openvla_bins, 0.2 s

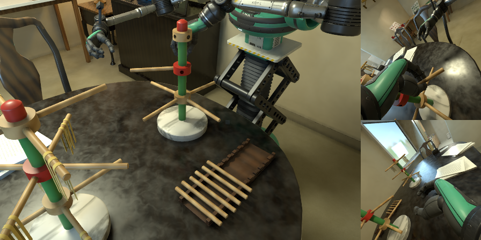R -285 -264 1006, 69 62 -37, -70 43 -57, 30, tips 15 24 124, 24 69 126, 6 69 125, -10 40 67, -21 39 59. L 9 -235 926, -14 79 60, 99 13 6, 8, tips 17 -34 124, 24 -57 125, 6 -57 125, -10 -43 56, -22 -42 51. Base. Camera 627, 0 -79 -61

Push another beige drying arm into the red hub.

128 128 128 128 128 128 79 128 128 128 128 128 128 128 128 128 128 128 128 128 128 128 128 128 128 128 128 128 0 128 130 129 128 126 129 128 127 129 128 128 128 128 128 128 128 128 128
